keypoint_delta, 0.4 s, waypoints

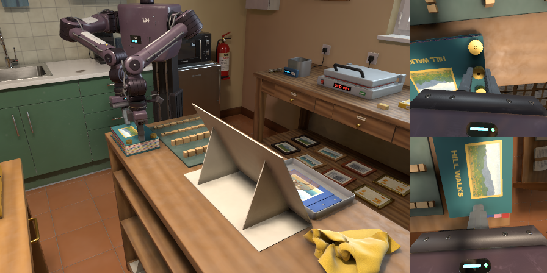R -350 534 1271, 9 99 -15, -86 0 -51, 0. L -259 536 1117, 0 100 0, 35 0 -94, 24. Base. Camera 603, 0 43 90, 100 0 0

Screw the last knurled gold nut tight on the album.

R500501500 L500500500452500494549500509 B500500500
